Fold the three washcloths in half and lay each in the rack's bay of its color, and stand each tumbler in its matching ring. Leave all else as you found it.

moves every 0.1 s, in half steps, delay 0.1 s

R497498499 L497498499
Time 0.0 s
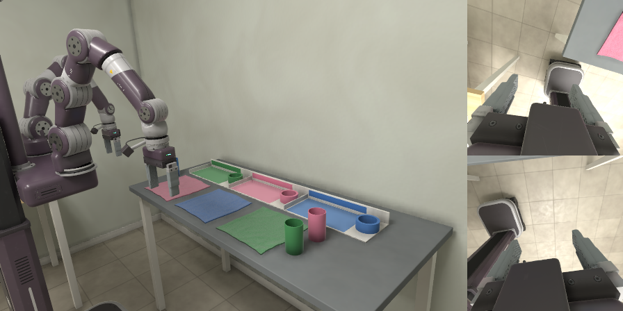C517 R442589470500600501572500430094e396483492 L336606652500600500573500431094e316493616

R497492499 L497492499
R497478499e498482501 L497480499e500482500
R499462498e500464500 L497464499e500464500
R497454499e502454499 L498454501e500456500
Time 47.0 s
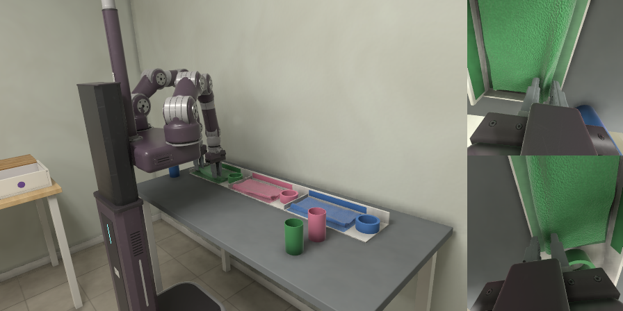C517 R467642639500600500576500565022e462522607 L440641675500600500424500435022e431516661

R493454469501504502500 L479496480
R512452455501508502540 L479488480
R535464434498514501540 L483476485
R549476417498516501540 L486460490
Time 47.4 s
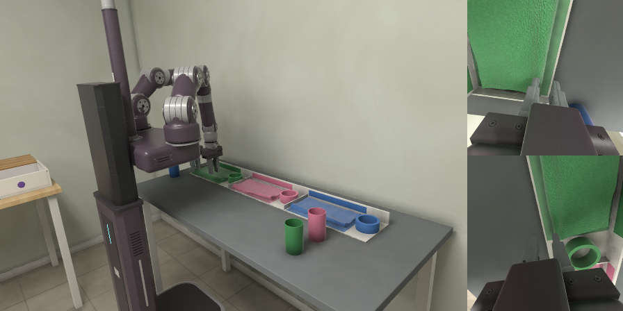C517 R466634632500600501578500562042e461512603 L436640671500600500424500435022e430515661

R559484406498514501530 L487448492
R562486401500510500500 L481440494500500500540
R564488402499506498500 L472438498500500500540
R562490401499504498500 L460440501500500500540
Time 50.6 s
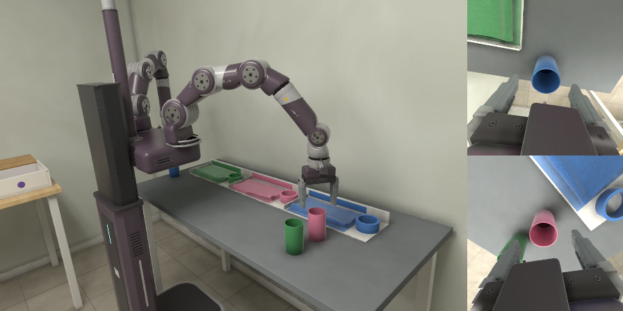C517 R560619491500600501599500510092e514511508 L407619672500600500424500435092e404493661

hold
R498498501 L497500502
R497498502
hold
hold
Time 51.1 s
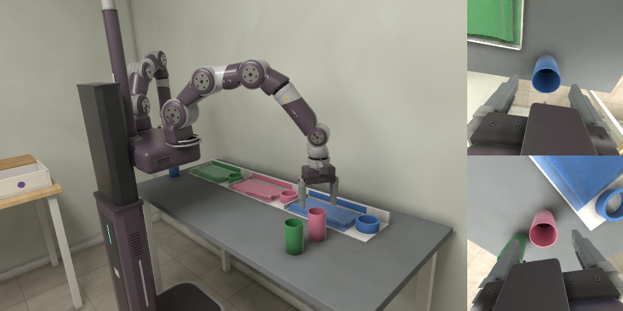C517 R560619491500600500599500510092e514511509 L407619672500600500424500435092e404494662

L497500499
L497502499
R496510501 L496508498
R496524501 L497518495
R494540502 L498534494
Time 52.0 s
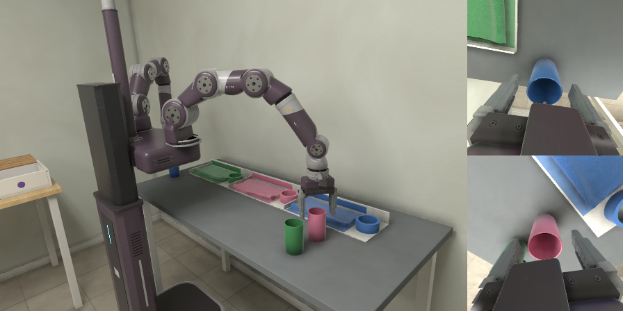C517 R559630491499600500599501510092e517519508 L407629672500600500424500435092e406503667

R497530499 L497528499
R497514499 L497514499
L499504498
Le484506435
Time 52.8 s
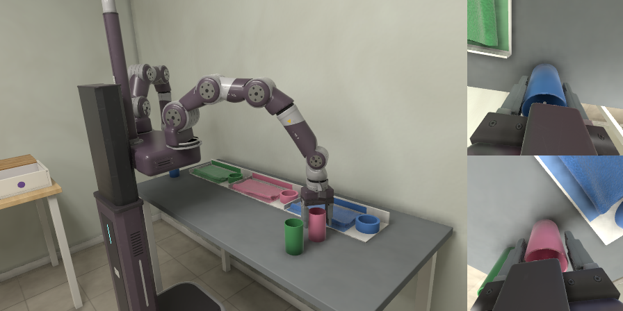C517 R559638492500600500599500510058e518525507 L407637671500600500424500435058e404511662

hold
hold
hold
hold
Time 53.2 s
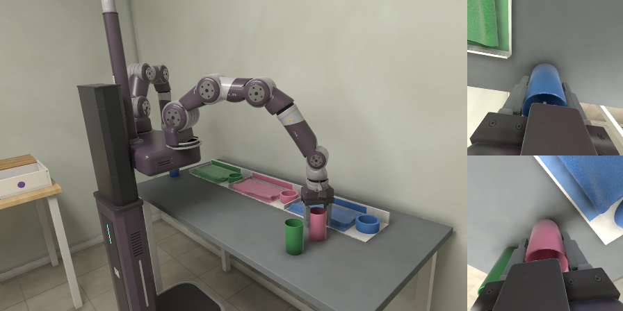C517 R559638492500600500599500510058e518525507 L407636671500600500424500435057e404510662

L497498499
hold
R498492501 L500494500
R498482501 L505484497
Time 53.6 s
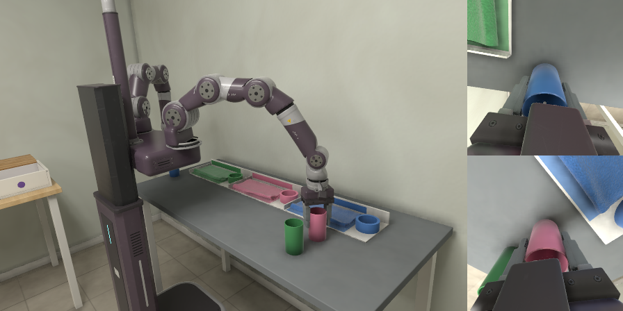C517 R559638492500600500599500510058e518525507 L407636671500600500424500435057e404510662

R496468508 L521472485
R493458522 L543462470
R493454539 L562462459
R490456553 L578466451
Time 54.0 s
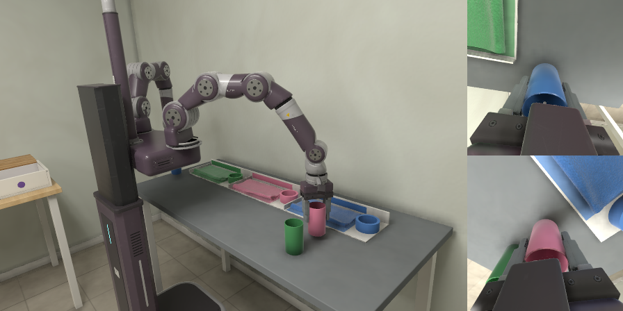C517 R559632494500600500599500510058e517520509 L412631668500600501424500435057e408505658

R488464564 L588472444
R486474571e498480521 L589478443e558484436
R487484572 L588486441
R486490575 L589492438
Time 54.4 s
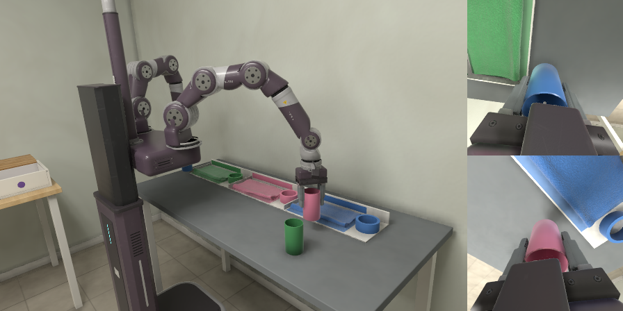C517 R557625506500600500599500510058e515511517 L430625658499600501424500435057e421500646

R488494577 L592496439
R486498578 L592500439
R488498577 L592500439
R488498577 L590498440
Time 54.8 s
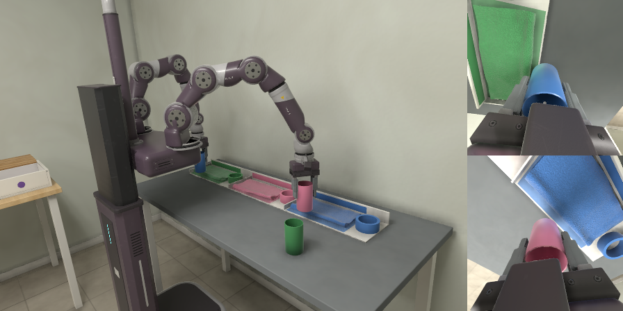C517 R555624522500600500599500510058e515508527 L449624646499600501424500435057e433500634

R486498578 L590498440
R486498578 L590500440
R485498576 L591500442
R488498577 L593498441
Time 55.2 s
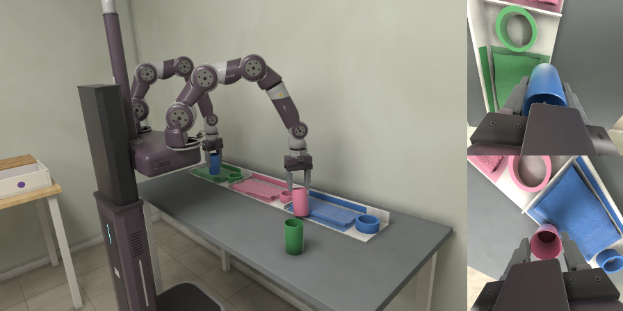C517 R552624539500600499599500510056e514507537 L468624634499600501424500435057e442503624

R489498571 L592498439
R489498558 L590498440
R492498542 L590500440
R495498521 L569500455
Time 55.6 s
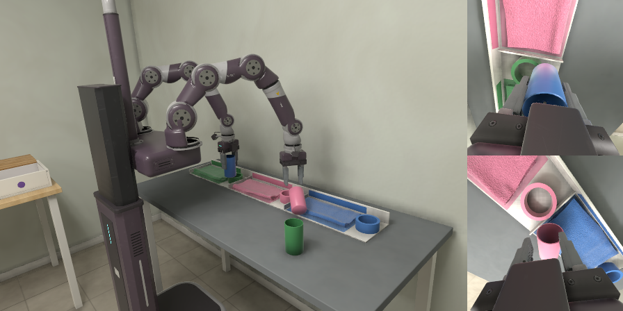C517 R550624553499600499599501510048e513507546 L488624622499600501424500435057e451509615

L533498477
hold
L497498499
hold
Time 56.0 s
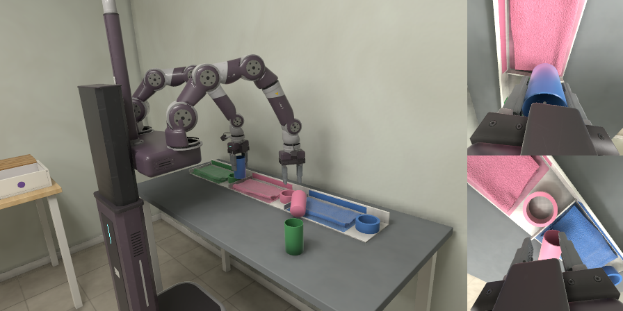C517 R550624556499600500599501510048e512507548 L497624616500600501424500435057e454512611

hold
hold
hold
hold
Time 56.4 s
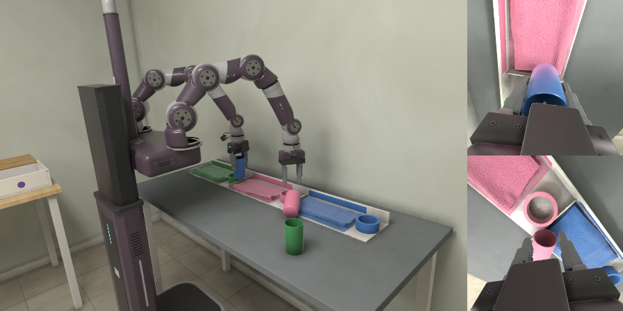C517 R550624556499600500599501510048e512507548 L497624616500600500424500435057e454513611

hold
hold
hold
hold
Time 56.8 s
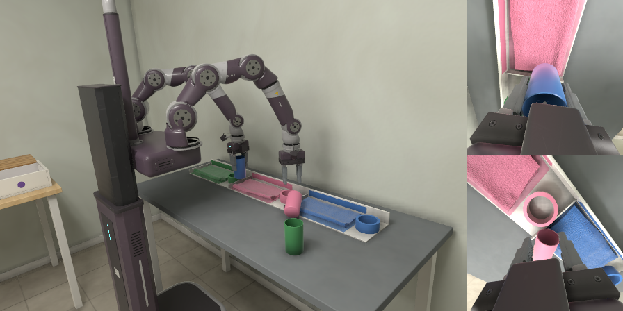C517 R550624556499600500599501510048e512507548 L497624616500600500424500435057e454513611

R499498498496504501538
R499498496490508500500
R501498494483514500500
R500498493477520502500
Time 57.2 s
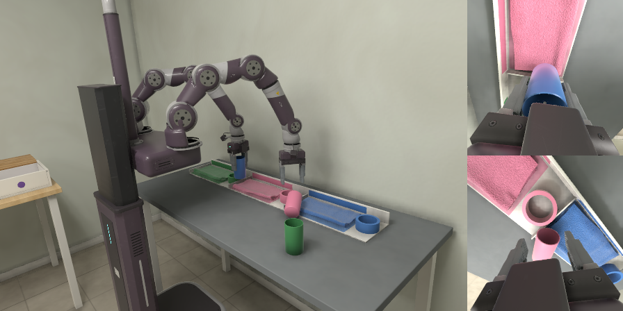C517 R550624555499600497600501507084e512507549 L497624616500600500424500435057e454513611

R503498491472524502500
R502498489470524502500
R502498489470524502500
R502498489470524502500
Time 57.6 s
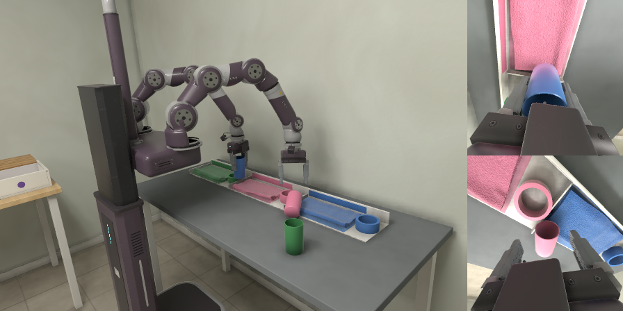C517 R551624553495598479600503491086e513511554 L497624616500600500424500435057e454513611

R502496489470524502500
R502496492472522502500
R501496494481516501500
R498498497488510501500
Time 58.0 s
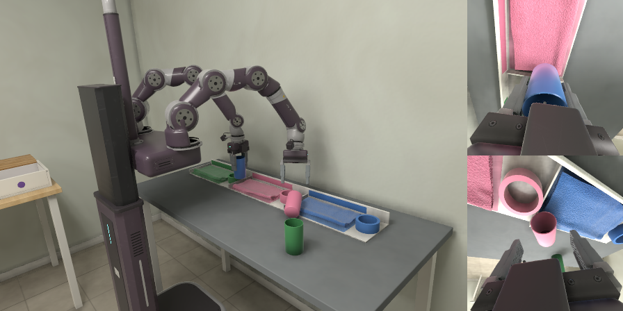C517 R552624551488591460596501473086e516518559 L497624616500600500424500435057e454513611

R496498498493506500500
hold
hold
hold
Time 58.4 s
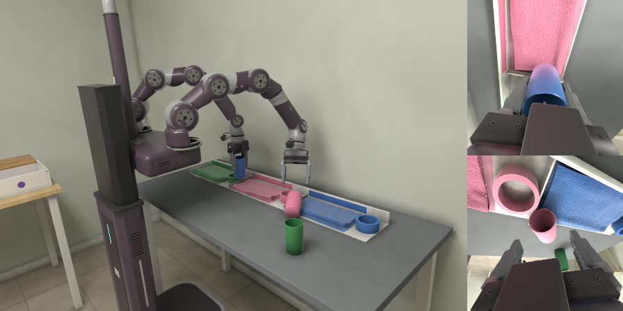C517 R552624551485588455595500468086e517520561 L497624616500600500424500435057e454513611

R495512493e510502500
R491528487500498500500
R487546477
R485556471
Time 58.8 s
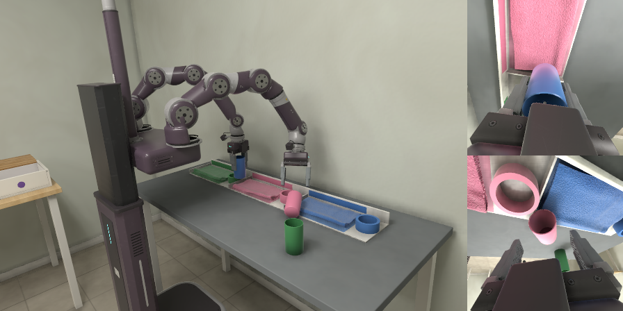C517 R551627549485588455595500468086e519520560 L497624616500600500424500435057e455512611

R486550473
R490542478
R491530484
R493520490
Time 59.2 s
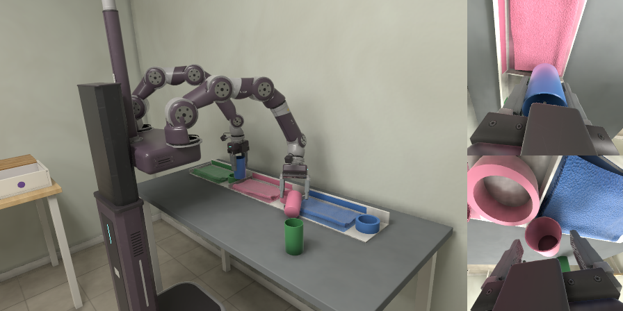C517 R549638544485588455595500469086e521528558 L497624616500600500424500435057e455512611

R497508495
hold
hold
R497496499500500500462
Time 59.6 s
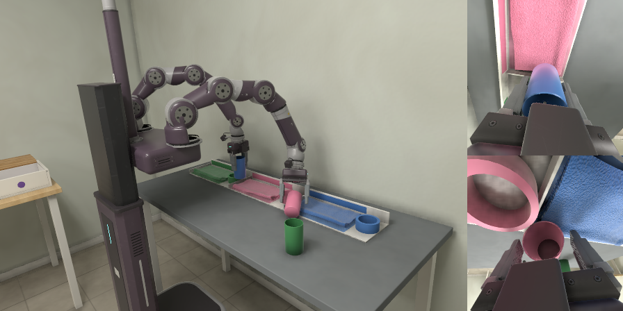C517 R548641542485588455595500469086e522530557 L497624616500600500424500435057e455512611

hold
hold
hold
hold
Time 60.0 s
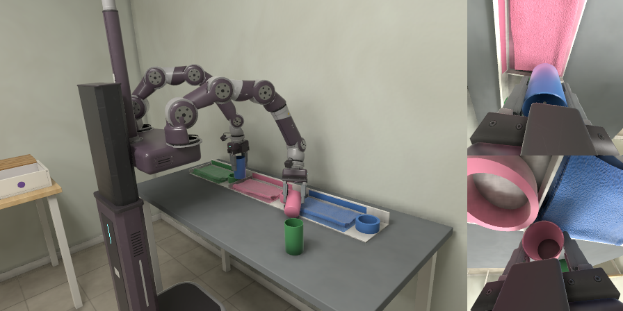C517 R548641542485588455595500469058e522530557 L497624616500600500424500435057e455512611

hold
R498488501
R497474502502500499500
R497460502505500497500
R495454503509500496500
R497458509518500495500
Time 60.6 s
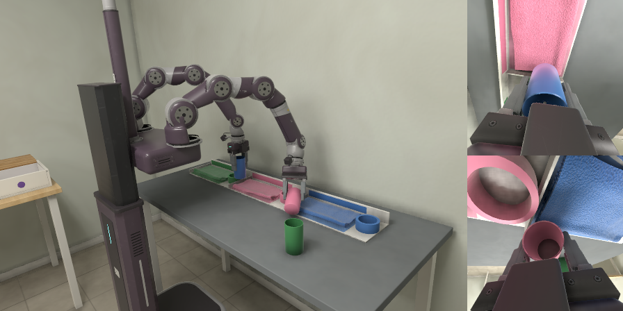C517 R548637543486589457595499469058e521525557 L497624616500600500424500435057e455512611

R497468514527500493500
R497476517533500492500
R496480519536500489500
R496480519538500488500
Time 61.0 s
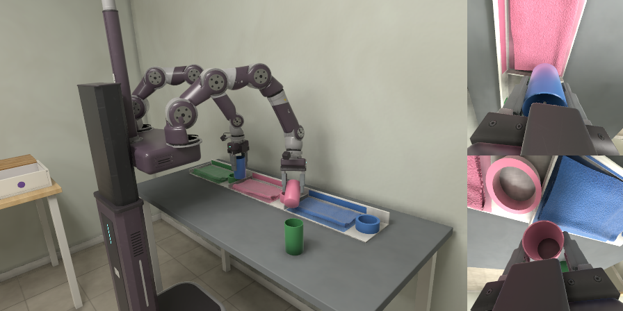C517 R549630545492596473595500469058e518514552 L497624616500600500424500435057e455512611

R496478519538500488500
R498476521538500488500
R498478521536500489500
R498482521536500489500
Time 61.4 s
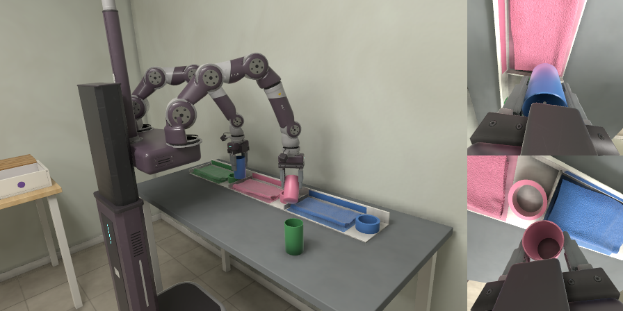C517 R549625550501600500595499469058e515505545 L497624616500600500424500435057e455512612

R497484524538500488500
R498488528538500488500
R498492533538500488500
R500496534538498488500
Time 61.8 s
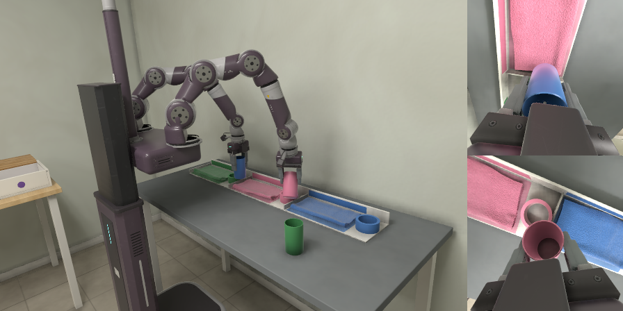C517 R549623554508597525595500468058e512504538 L497624616500600500424500435057e455512612

R498496533540498487500
R498494533539500485500
R498492533537500487500
R497492531537500487500
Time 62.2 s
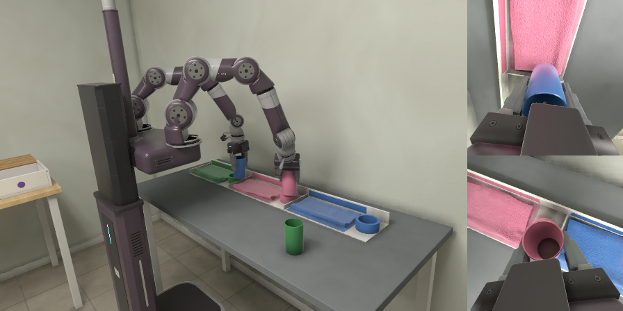C517 R549622561516586549595500469058e508510533 L497624616500600500424500435057e455512612

R497492527535500488500
R498494521528500491500
R497494514517500493500
hold
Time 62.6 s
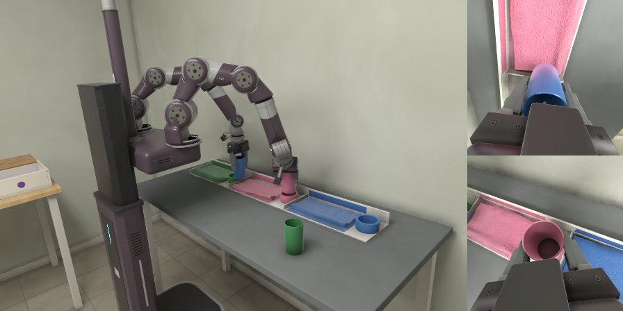C517 R548621566522571567595500469058e507516529 L497624616500600500424500435057e455512612

hold
hold
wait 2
R497498502
R495498503501500502500
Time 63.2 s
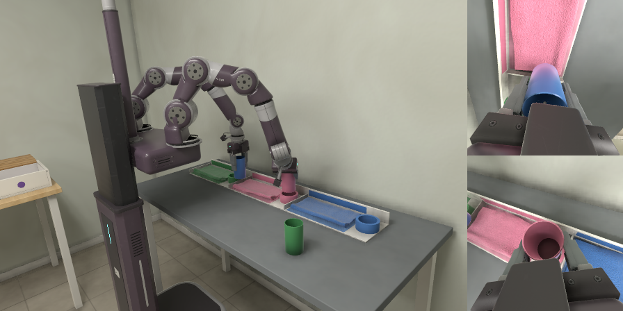C517 R548621567523568569595499469058e507517529 L497624616500600500424500435057e455512612

R496498501
hold
hold
hold
R499500498
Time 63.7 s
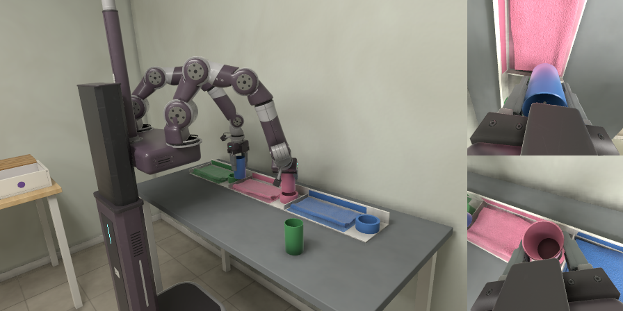C517 R548621567523568570595500469058e507517529 L497624616500600500424500435057e455512612

R501502497
R502504496
R501506497
R499510498
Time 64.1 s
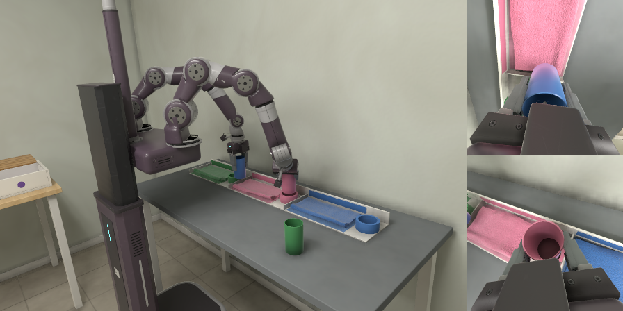C517 R549622567523568570595500469058e507518529 L497624616500600500424500435057e455512612

R497510499
R497508499
R497508499
R497510499
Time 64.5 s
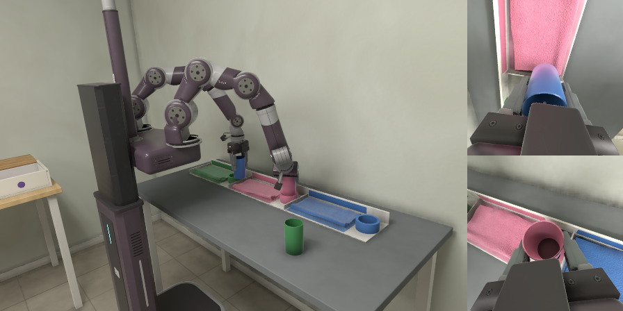C517 R549625567523568570595500469058e508521528 L497624616500600500424500435057e455512612

R497498499
hold
R499496503
hold
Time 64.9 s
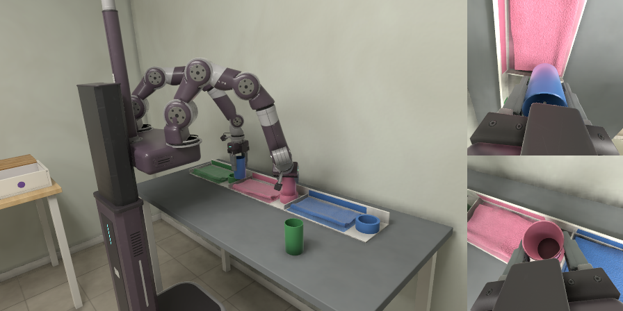C517 R549625566523568570595500469058e508521528 L497624616500600500424500435057e455512612

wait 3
R497498502
hold
R497502502
R497506502
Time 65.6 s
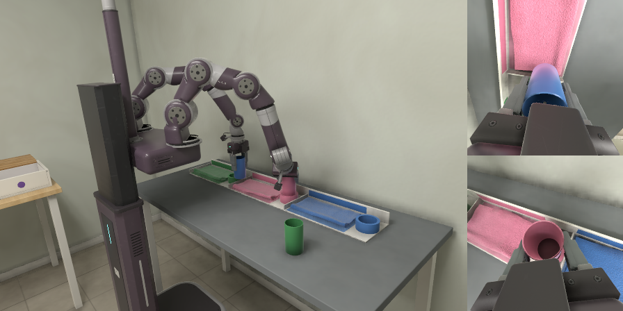C517 R549625567523568570595500469058e508521528 L497624616500600500424500435057e455512612

R498510501
R498498501
hold
hold
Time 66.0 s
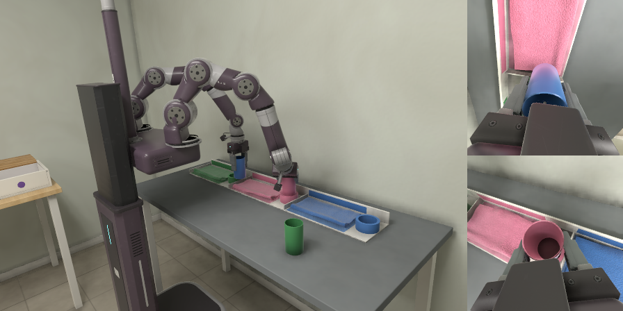C517 R549625566523568570595500469058e508521528 L497624616500600501424500435057e455512612

hold
hold
hold
R498496501
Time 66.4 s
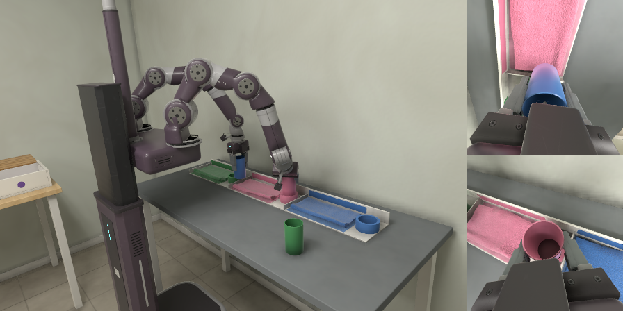C517 R549625567523568570595500469058e508521528 L497624616500600500424500435057e455512612

R498494501
R497494502
R496496505
R497500507
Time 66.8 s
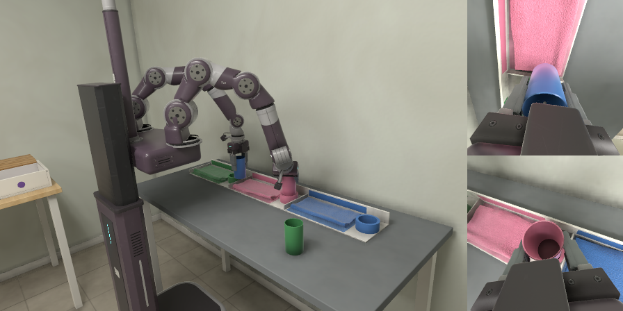C517 R549625567523568570595500469058e508521529 L497624616500600500424500435057e455512612

R498504504
R498508501
R498498501
hold
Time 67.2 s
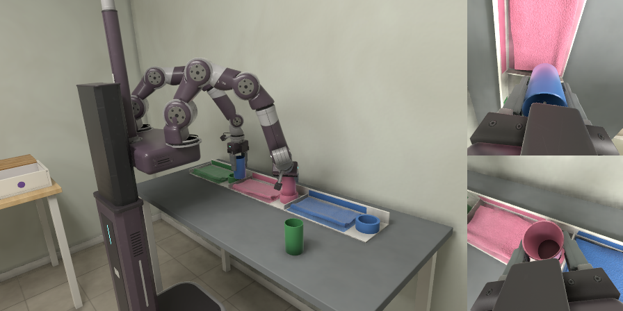C517 R549625567523567570595500469058e508521529 L497624616500600500424500435057e455512612

hold
hold
hold
hold
R497498499502500499500
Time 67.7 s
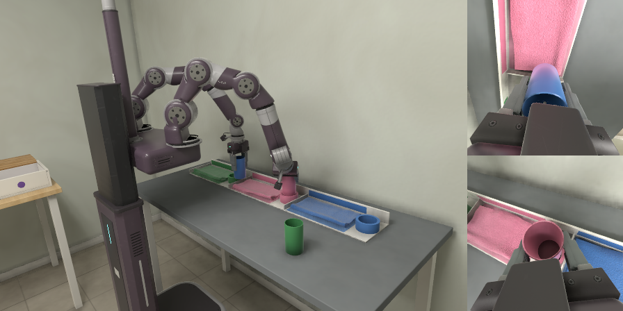C517 R549625568523568570595500469058e508521529 L497624616500600500424500435057e455512612

R496498498503500498500
R495498496507500495500
R495498496507500495500
R497500495507500495500
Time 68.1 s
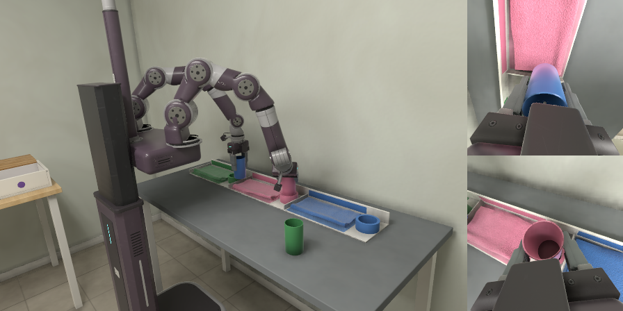C517 R548625567524565572595499469058e508522528 L497624616500600500424500435057e455512612

R498504497
R496508498
R496510501
R497508499
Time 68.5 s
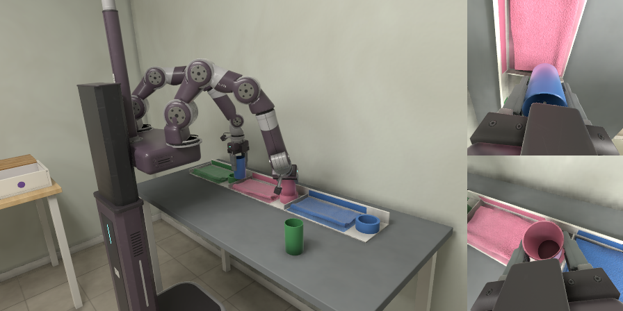C517 R548626566525563573595499469058e508524527 L497624616500600500424500435057e455512612

R497508499
R497510499
R497510499
R498508501
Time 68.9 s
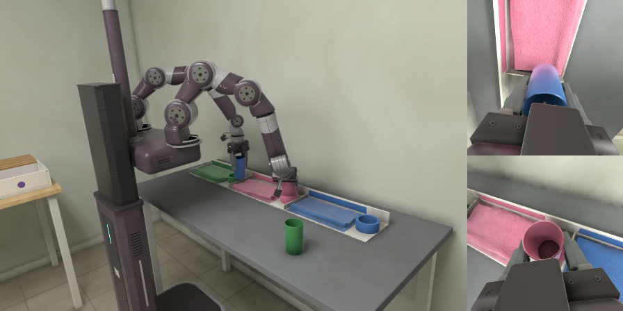C517 R548629566525563573595499469058e509527527 L497624616500600500424500435057e455512612

R498508501
R497510499
R497510499
R497508499
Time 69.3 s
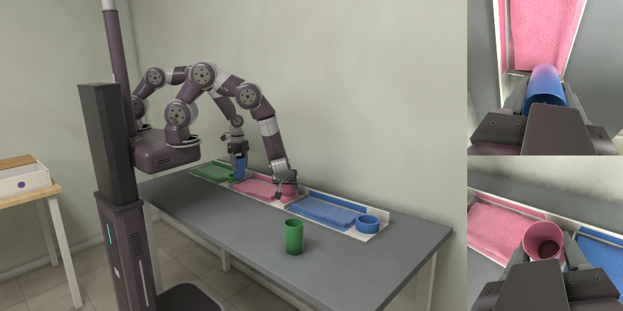C517 R548631566525563573595499469058e509529527 L497624616500600500424500435057e455512612

R497508499
R497510499
R497498499
hold
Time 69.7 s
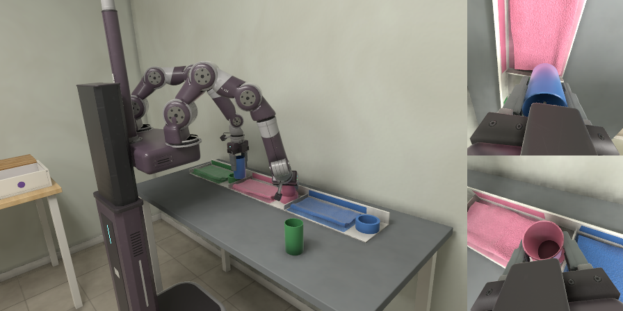C517 R548632567525563574595499469058e510530526 L497624616500600500424500435057e455512612

hold
hold
hold
hold
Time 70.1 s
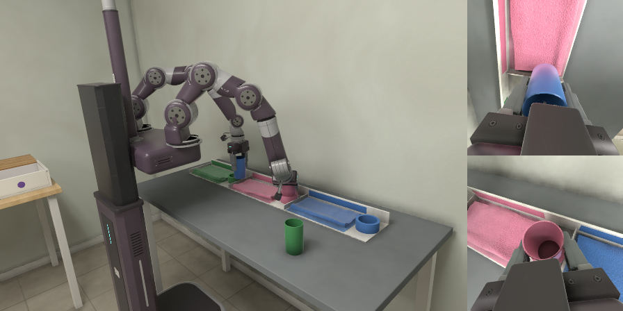C517 R548632566525563573595499469058e509530526 L497624616500600500424500435057e455512612

R498498501502500499530
hold
hold
hold
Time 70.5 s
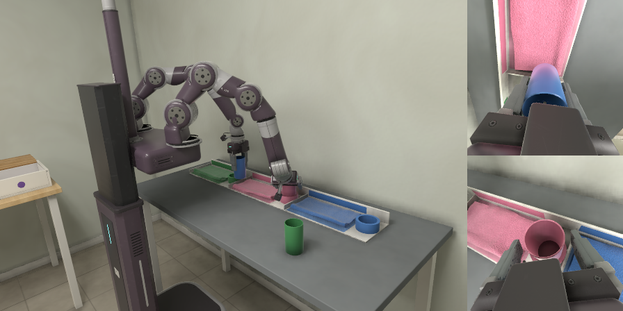C517 R548632566525563574595498469088e509530526 L497624616500600500424500435057e455512612

R496494498
R495490496
R492482488
R488466472
